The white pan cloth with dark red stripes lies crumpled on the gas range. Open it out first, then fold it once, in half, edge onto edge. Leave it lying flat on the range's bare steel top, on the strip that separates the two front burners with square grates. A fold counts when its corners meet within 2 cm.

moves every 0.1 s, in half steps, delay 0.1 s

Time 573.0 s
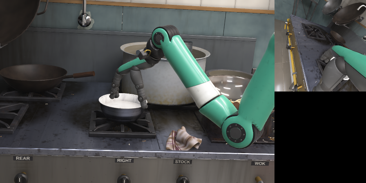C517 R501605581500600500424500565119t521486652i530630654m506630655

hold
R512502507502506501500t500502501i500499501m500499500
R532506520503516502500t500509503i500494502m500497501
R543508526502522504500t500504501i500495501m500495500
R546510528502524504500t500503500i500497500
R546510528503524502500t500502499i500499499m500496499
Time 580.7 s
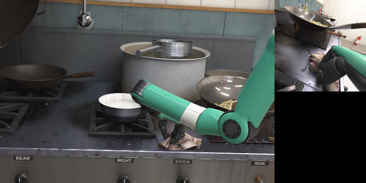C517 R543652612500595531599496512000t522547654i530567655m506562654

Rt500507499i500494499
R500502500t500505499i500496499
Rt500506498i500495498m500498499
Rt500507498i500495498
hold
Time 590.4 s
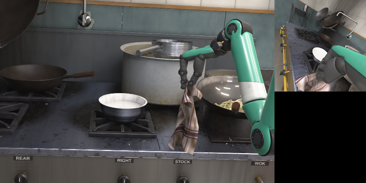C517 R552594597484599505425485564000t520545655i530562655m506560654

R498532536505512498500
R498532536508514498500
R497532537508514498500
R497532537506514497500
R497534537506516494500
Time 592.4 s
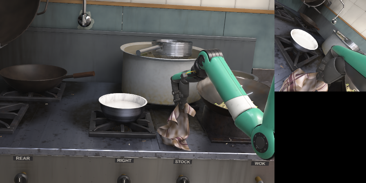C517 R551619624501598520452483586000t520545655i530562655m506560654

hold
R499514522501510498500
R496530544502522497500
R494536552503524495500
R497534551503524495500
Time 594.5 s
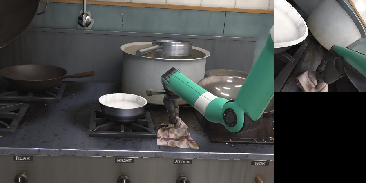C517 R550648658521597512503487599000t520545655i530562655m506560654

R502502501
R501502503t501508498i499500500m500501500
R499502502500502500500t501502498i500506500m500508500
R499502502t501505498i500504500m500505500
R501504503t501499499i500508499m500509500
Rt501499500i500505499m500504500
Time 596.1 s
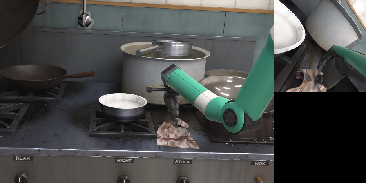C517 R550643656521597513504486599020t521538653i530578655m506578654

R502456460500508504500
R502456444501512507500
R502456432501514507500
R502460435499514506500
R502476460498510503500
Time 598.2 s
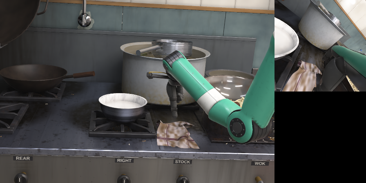C517 R550628639516598511517487598086t521486652i522629653m508555593

R505508487500522509500t500505501i500497501
R506510485500526509500i500497501
R506512485500528509500t500504500i500495501
R506512485500528509500t500503501i500494501
R506510485501526507500t500509502i500490502m500500497
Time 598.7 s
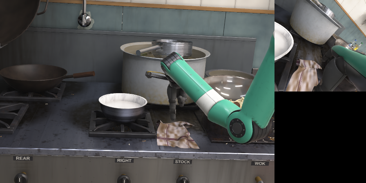C517 R551631635511599508537489592077t522492653i521624655m508555593

R507510483502526508500t500502500i500499500m501500500
R507512483502526508500t500508501i500494501m500500498
R506512485502526508500t500498499i500502499m500500501
R506510485502528508500t500501499i500499499m500500501
R507510483502528508500t500500499i500500499
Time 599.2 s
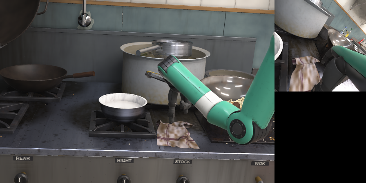C517 R553634631504600508560491580066t522499654i522616656m508555591

R507510483502526508500t500503499i500497499
R507512483502526508500t500505500i500496500
R504512484505526507500t500505500i500495500
R504512484505526507500t500506500i500495500
R505510482505526507500
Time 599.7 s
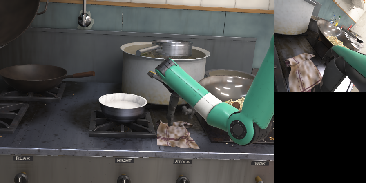C517 R554637627498599512579494561060t522503653i522612655m509555593

R507510483505526507500t500513500i501488500m500500497
R507512483504524505500t500504500i500495500m499500500
R505512482504524505500t500504500i500497500m500500501
R505512482506526506500t500505500i500495500m500500501
R505512482508526507500t499502500i499497500m500500501
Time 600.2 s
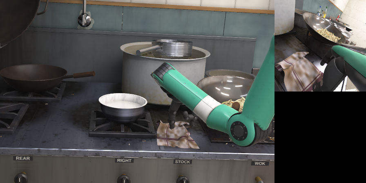C517 R556640622495598518592497539046t522512653i522603655m508554592

R504514484506524506500t500503500i500496500
R505520487505520503500t501511499i501489499m500500497
R503528490503514502500t500502500i500497500m500500499
R501538494502508501500i499503500m500500501
R499542497
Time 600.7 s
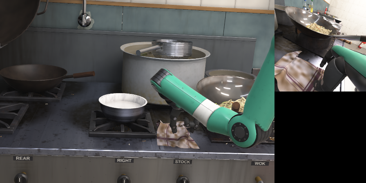C517 R557646618495597525598500519032t522522653i522593654m508555591

R500532500
R500520500t500497500i500503500
R502508501t500497500
R503504502500498500500t500496500i500503500
R505504503t500493500i500504500
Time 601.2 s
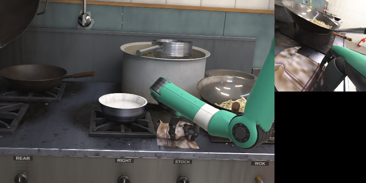C517 R557653618495597526598500518040t521517653i521600654m508554593

R506504501500498500500t500494500i500502500
R505504503t500491500i500505500
R505504503t500494500i500502500
R506504501499498497500t500490500i500508500
R506504501t500494500i500505500
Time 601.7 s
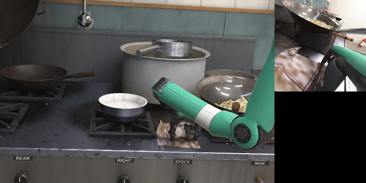C517 R559653619495597526598500519050t521509653i521605655m508554593

R504504500500498500500t499490500i500509500
R504504500i500507500
Ri500506500
Rt501500500i501500500
Rt501511501i501489501m500500498
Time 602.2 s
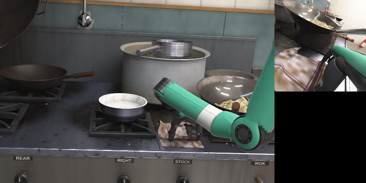C517 R560653619495597525598500521066t521499653i521616655m508554593

R500502500t501522501i501478501m500499496
Rt501529500i502473500
Rt500521499i501481499m500500496
Rt500519497i501484497m500500496
R503502499m500500496
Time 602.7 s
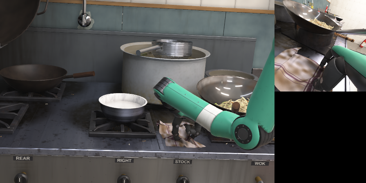C517 R559653619494597525598500521026t523524654i523587655m508554588

R503484499t499507499i500496499m500500496
R500462500501498498500
R498456503499494497500t499494501i499507501m501500500
R498462508498490496500t499495501i499506501m500500503
R497472514495484493500t499489501i498512501m500501508
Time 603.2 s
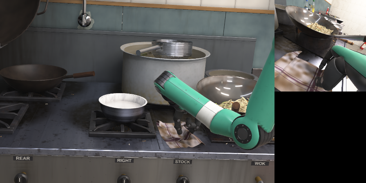C517 R560646619495597525597499524018t522531652i523584654m509554584

R494482522494476490500t500496501i499504501m500501508
R492490526495472488500t500493500i499507500m500500506
R493492524495470488500t500499500i500501500m500500502
R493492524496470486500t500494500i499506500
R492492526496470486500t500498500i500501500
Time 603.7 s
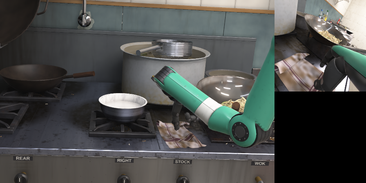C517 R558642625500598519588491547031t521523653i522594654m509554593

R491492525498468487500t500493500i500506500
R492492523500468488500t500499500i500501500
R493492524501468487500t500496500i500504500
R493494524501468487500t501500500i500501500
R493496524502470488500i500501500
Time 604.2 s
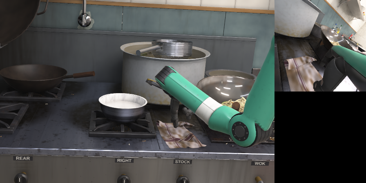C517 R556639632508598517567482572039t521517653i522599655m509554593

R495498525503470486500t500503500i500498500
R496500528505468487500i500497500
R496502528507468488500t500509499i501491499m500500497
R498504529507470488500t500503500i500496500m499500500
R499508530510470487500t500505500i500495500m499500500
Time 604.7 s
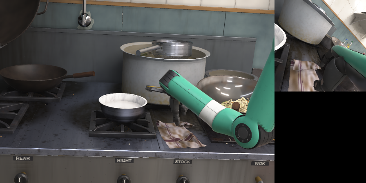C517 R555639640515596524540472587031t522523653i522593654m509554591

R501510531511470488500t500499500i500500501m500500502
R501510531510470490500t500502500i500497500m500500501
R500512532510470490500t500511498i501489498m501500498
R502512529512470491500t500503500i500497500m500500501
R504506518510480494500t500506499i501493499m500500499
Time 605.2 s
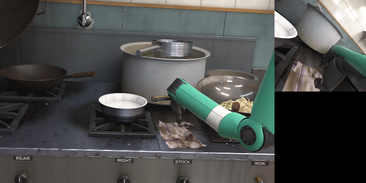C517 R555642650518591537509461592020t522530652i523586654m509554591

R502502505t500496501i500504501m500500502
hold
Ri499504501
R500500500t500501500i500499500
R498502499494502499500t500504500i500496500m500500499
R496504495489502496500t500502500i500498500m500501500
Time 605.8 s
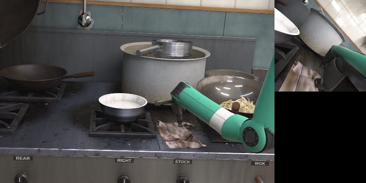C517 R556643651517590541503458591024t522527653i522589655m509554593

R494506494487504495500t500502500i500497500
R493506492489504496500t500510498i501490498m500500497
R493506492487504495500t499503500i500496500m500499500
R495506493487504495500t499502501i500497501m500500501
R494504494487504495500t500500501i500499501
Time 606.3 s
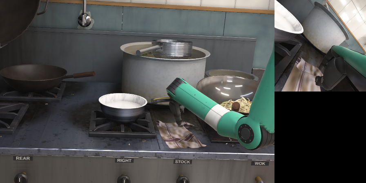C517 R555645649522593530505469595011t521536652i523580654m509554591

R495506493487504495500t500503500i500495500
R492506493489504496500t500505500
R494506494489504496500t500505500i501495500
R495506493487506495500t500504500
R495506493487506495500t500504500i500496500
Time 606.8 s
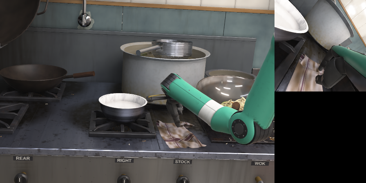C517 R553646647527595518507479598007t521539653i524576655m509555593

R496516495490504497500t500501500i500498500
R497526498494502499500t501507498i501492498m500500498
R498526499t500501500i500499500m500499500
R498520499498500499500i500499500
R500512500i500503501m500500501
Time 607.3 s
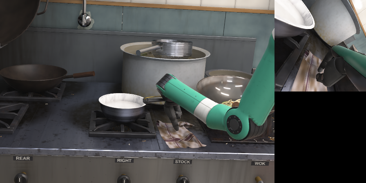C517 R552651645530595510510487599000t522545652i525569654m509555592

R501506503497498501500t500498500i499503500
R503504506t501495500i499507500
R502504508498498499500t501498500i499503500
R502504508498496499500t501493501i499507500
R502504508t502496501i500503500
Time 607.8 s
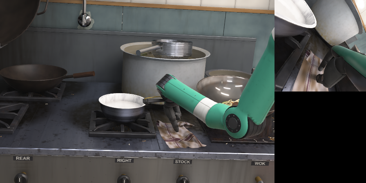C517 R552652646531595508509489599005t520540653i524576655m509554593

R503506506497498501500t502490501i499507500
R502506505497498501500t502495500i500502500
R502506505497498501500t503490500i499506500
R502506505t503493500i500502500
R502504505500496500500t503488500i499507500
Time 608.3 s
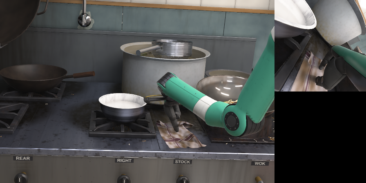C517 R552652648530595506506492599015t520533653i523582655m509554593

R500504504497496501500t503491501i499503500
R500506504t504487501i499507500
R501504507500498500500t503491501i499503500
R502506505500498500500t504487500i499507500
R502506505497498501500t504492500i500503500
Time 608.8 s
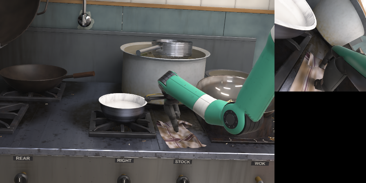C517 R552652650530595505504494600030t521522653i522590655m509554593

R502506505497498501500t504488500i500507500
R500506504498498499500t503493501i500503500
R500506504498496499500t503490500i500507500
R502504505t503494500i500503500
R502504504499498502500t502491500i499507500
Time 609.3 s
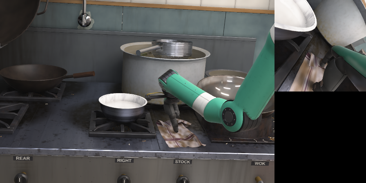C517 R552652652530595503501497600043t522513653i522597655m509554593

R500504504499498502500t501494500i499504500
R502504505498498499500t501492500i500506500
R502504505498498499500
Rt500497500
Rt499500500
